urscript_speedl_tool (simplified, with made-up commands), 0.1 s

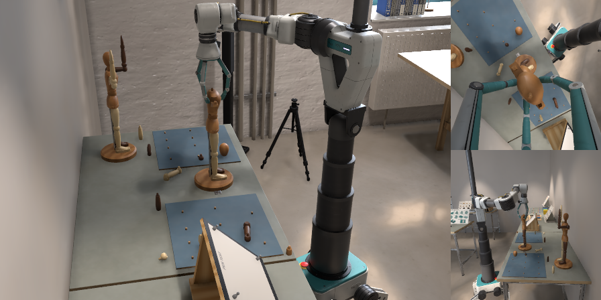R -56 710 1736, 3 100 -2, 63 -3 -78, 49, tips 0 -26 198, 33 20 200, -23 15 199. Base. Camera 1050, 0 47 88, 100 0 0

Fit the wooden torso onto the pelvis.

speedl(in_tool([0.000, 0.000, 0.021, 0.00, 0.00, 0.00]), a=5)
rq_move(206)
set_thumb([0.000, 0.000, 0.000])
set_index([0.000, 0.000, 0.000])
set_middle([0.000, 0.000, 0.000])
set_base([0.000, 0.000, 0.00])
